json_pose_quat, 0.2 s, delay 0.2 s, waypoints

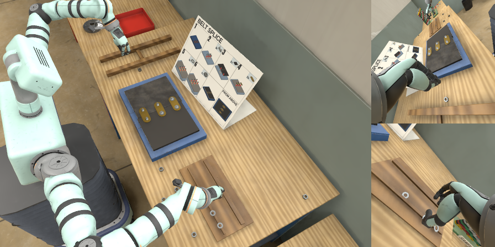R 514 -466 925, 0 0 -100, 100 2 0, 19, tips 14 17 90, 14 62 92, 6 36 62. L 470 270 1004, -1 1 -100, -42 91 1, 0, tips 11 -40 102, 18 -37 104, 3 -41 105. Base. Camera 290 -717 1887, 25 50 -83, 90 -44 0
{"right": {"position": [0.514, -0.466, 0.925], "rotation": [0.001, -0.700, -0.714, 0.000], "gripper": 0.019, "thumb": [0.014, 0.017, 0.090], "index": [0.014, 0.062, 0.092], "middle": [0.006, 0.036, 0.062]}, "left": {"position": [0.470, 0.270, 1.004], "rotation": [0.004, 0.215, -0.977, -0.005], "gripper": 0.000, "thumb": [0.011, -0.040, 0.102], "index": [0.018, -0.037, 0.104], "middle": [0.003, -0.041, 0.105]}, "base": [0.000, 0.000, 0.000]}

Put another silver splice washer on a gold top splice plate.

{"right": {"position": [0.510, -0.497, 0.885], "rotation": [0.000, -0.688, -0.726, 0.001], "gripper": 0.020, "thumb": [0.013, 0.017, 0.091]}, "left": {"position": [0.470, 0.271, 1.004], "rotation": [0.005, 0.220, -0.976, -0.003], "thumb": [0.014, -0.047, 0.099], "index": [0.017, -0.033, 0.102], "middle": [0.004, -0.036, 0.102]}, "base": [0.000, 0.001, 0.000]}
